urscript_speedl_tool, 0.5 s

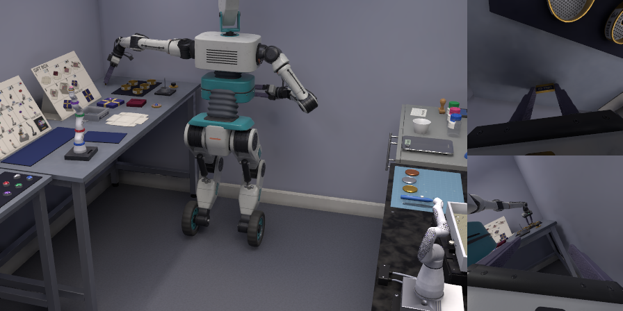R 104 1011 3358, -89 7 45, 41 56 72, 128. L -786 1014 3585, -44 89 -5, 15 1 -99, 49. Base. Camera 1041, 0 39 92, 100 0 0

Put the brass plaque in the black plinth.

speedl(in_tool([0.000, 0.000, 0.000, 0.00, 0.00, 0.00]), a=5) # right
rq_move(0) # right
speedl(in_tool([0.018, -0.034, -0.083, 0.20, 0.07, 0.08]), a=5) # left
rq_move(177) # left
set_base([0.000, 0.000, 0.000])
